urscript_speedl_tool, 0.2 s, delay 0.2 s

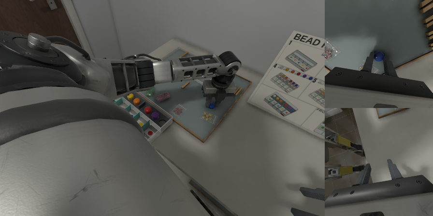R 309 396 40, -35 87 36, 71 0 70, 48. L 212 520 415, 1 100 0, 100 -1 3, 28. Base. Head 50 53. Camera 1340, 0 80 61, 100 0 0

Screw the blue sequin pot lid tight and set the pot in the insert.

speedl(in_tool([0.000, 0.000, 0.000, 0.00, 0.00, 0.00]), a=5) # right
rq_move(145) # right
speedl(in_tool([0.016, -0.021, -0.127, 0.00, 0.02, -0.15]), a=5) # left
rq_move(255) # left
set_base([0.000, 0.000, 0.00])
set_head([0.00, 0.00])
